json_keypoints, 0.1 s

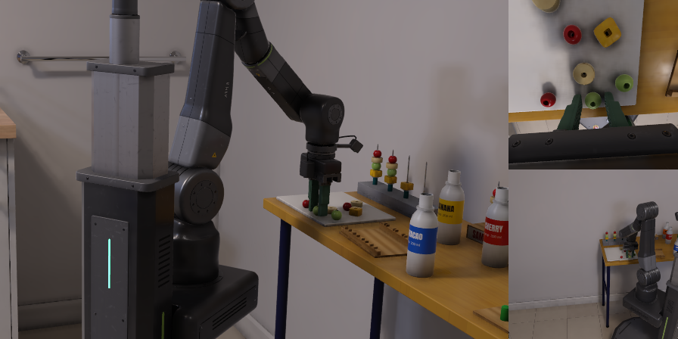R 344 -186 845, 0 0 -100, -63 -77 0, 33. Base. Camera -1405 -837 1352, 88 41 -22, 43 -90 4
{"arm": {"points": [344.2, -185.6, 964.7, 361.2, -165.4, 844.6, 327.6, -206.7, 844.7]}, "base": [0.0, 0.0, 0.000]}

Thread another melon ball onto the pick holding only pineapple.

{"arm": {"points": [345.0, -185.9, 962.9, 362.0, -165.7, 842.8, 328.4, -206.9, 842.9]}, "base": [0.1, 0.0, 0.000]}
